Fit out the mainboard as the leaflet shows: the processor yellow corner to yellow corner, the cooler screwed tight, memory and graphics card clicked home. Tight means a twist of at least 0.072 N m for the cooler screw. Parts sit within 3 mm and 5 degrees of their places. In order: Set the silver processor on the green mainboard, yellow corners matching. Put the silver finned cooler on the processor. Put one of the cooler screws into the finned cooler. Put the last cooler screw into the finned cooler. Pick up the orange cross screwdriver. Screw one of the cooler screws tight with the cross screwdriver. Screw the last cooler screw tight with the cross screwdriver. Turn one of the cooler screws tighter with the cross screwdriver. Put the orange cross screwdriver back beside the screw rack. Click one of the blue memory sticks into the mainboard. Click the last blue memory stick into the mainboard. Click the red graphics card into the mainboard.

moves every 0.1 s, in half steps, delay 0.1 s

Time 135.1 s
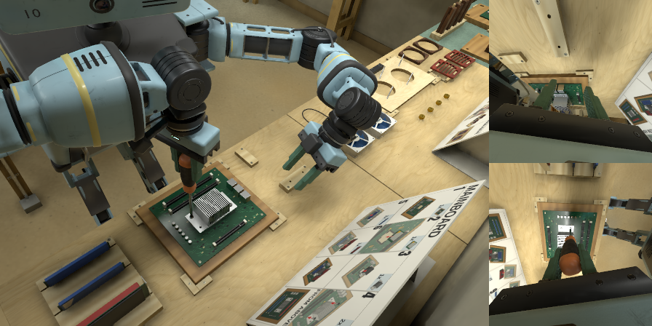C548 R482630357502600502421500561029e413574321 L538658380450584481536500407052e557623467

R501504502497604499500e497484514
R502504499500602500500e502502499
R501504497500602500500e504508495
R501504497500602500500e503504498
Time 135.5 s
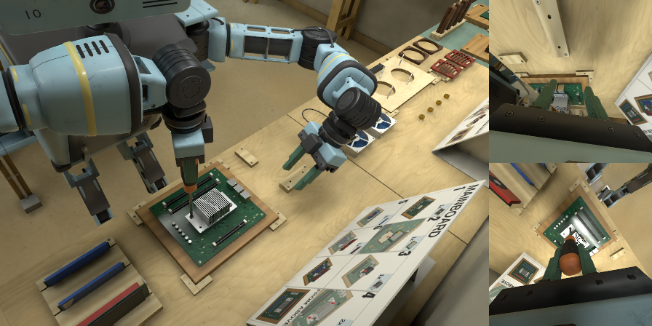C548 R482630358502600500485500599029e412570324 L538658380450584481536500407052e557623467

R499504498500602500500e502498503
R499504498498602501500e502498503
R500504500498600501500e508510494
R500504500498600501500e511520491
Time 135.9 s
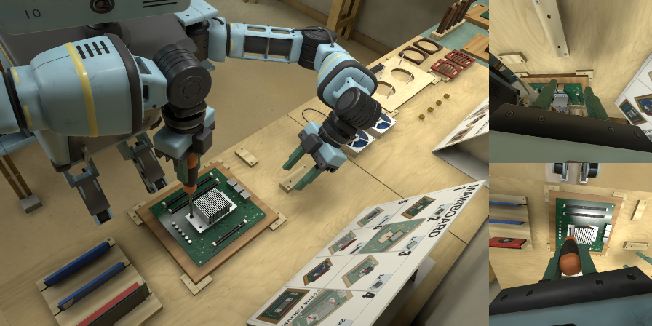C548 R482630357502600499557500582029e412570324 L538658380450584481536500407052e557623467

R501504497500602500500e509520489
R501504497500604500500e506510494
R499504498500594500500e506512494
R500506500498572501500e509522489
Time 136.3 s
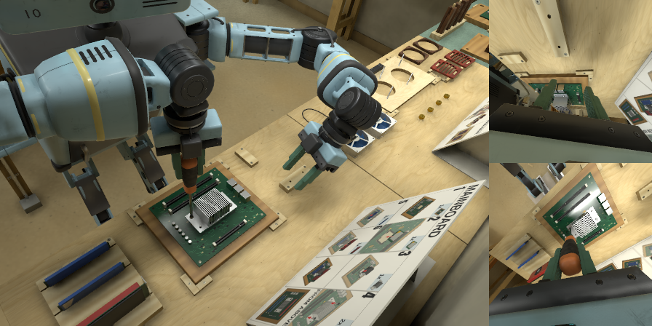C548 R482630357500600498598500521029e414573322 L538658380450584481536500407052e557622467

R500502500498544501500e508520490
R499496498
R499492498
R499488498
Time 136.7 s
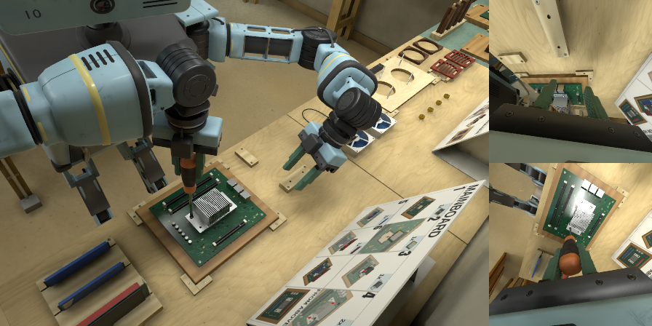C548 R482630358499600498599501485029e415577321 L539658380450584481536500407052e557623467

R498490501500486500500
R501494502500464500500
R500500500500438500500
R502500499500414500500
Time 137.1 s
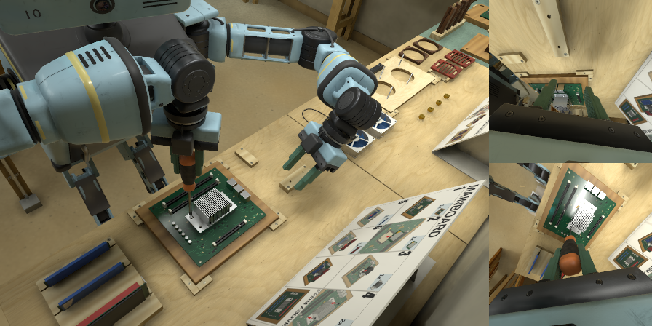C548 R482628358499600497600501497029e415577320 L538658380450584481536500407052e557623467

R500500500500400500500
R500500500500394500500
R500502500500394500500e502518492
R500502500500396500500
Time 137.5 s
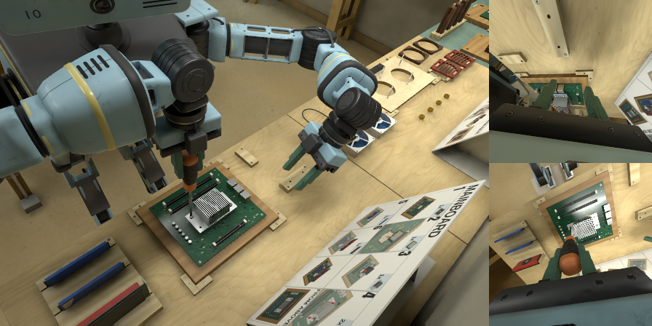C548 R482628357501600497578501563029e417583317 L539658380450584481536500407052e557623467

R500500500500396500500
R500498500500394500500e507524488
R500500500500394500500
R501500502500394500500
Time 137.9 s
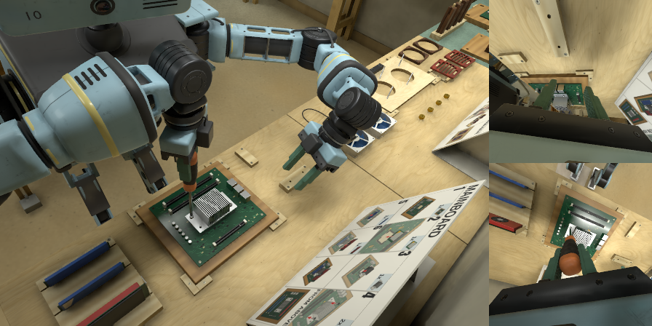C548 R482628357502600499511501599029e418588315 L538658380450584481536500407052e557623467

R500502500501394502500
R500498500500394500500e503510498
R498500501500396500500e497496499
R498498501500394500500
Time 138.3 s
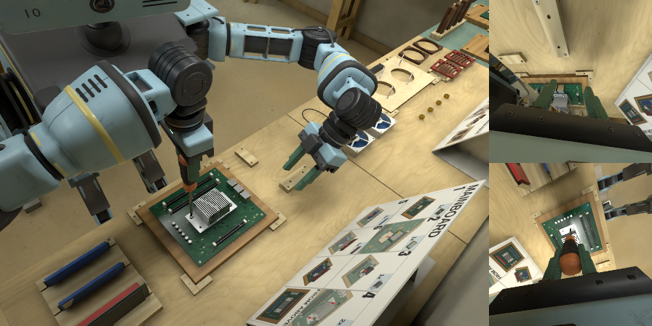C548 R482628357502600501438501578029e420593314 L539658380450584481536500407052e557623467

R500500500500394500500e506514498
R502502499500394500500e501502502
R500500500500394500500
R500498500500396500500e502494503
